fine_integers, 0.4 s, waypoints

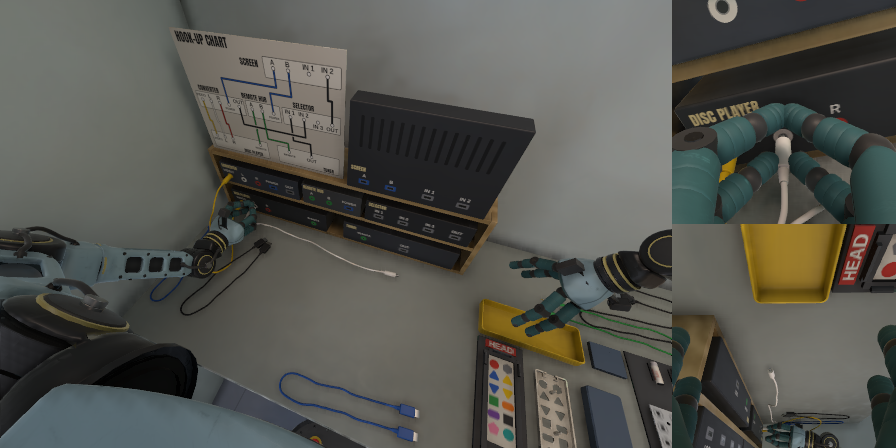R 515 -192 922, -4 50 -87, -100 -8 0, 112, tips 19 -66 131, 19 66 131, -19 66 131, -19 -66 131. L 518 506 856, 99 10 -14, 6 -97 -25, 0, tips 19 5 129, 19 -5 129, -19 -10 131, -19 10 131. Base. Head 26 49. Camera 124 35 1430, 59 29 -75, 43 -90 0
51544,-19217,92224,-20133,18566,5426,11170,1858,-6586,13115,1857,6575,13119,-1857,6571,13121,-1857,-6573,13120,51754,50606,85635,-22055,1706,-18933,0,1853,470,12910,1857,-474,12925,-1857,-1043,13092,-1857,1028,13110,0,0,0,4493,8500

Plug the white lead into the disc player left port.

51544,-19237,92220,-20126,18560,5436,11170,1858,-6583,13117,1857,6567,13123,-1857,6567,13123,-1857,-6567,13123,52252,50725,85633,-22104,1693,-18908,6,1853,-1653,11555,1857,2683,10451,-1857,2713,10401,-1857,-2683,10428,59,-5,-1,4482,8497
